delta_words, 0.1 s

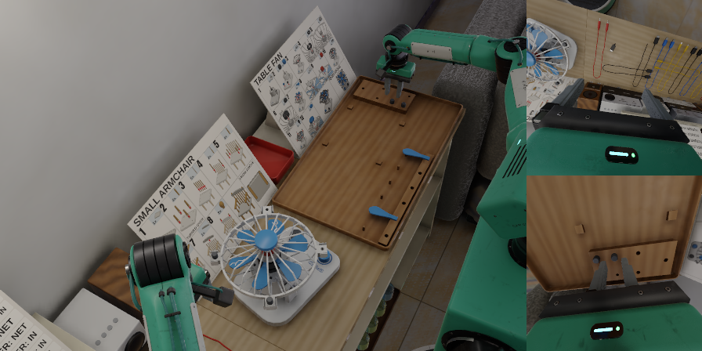R 296 1251 1365, 0 100 0, -88 0 48, 27. L -222 893 422, 0 100 0, -48 0 -88, 110. Base. Camera 1322, -8 76 64, 99 10 0

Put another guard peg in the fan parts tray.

R left 8 up 32 near 18 ccw 1 L right 0 tipaway 0 B500500500
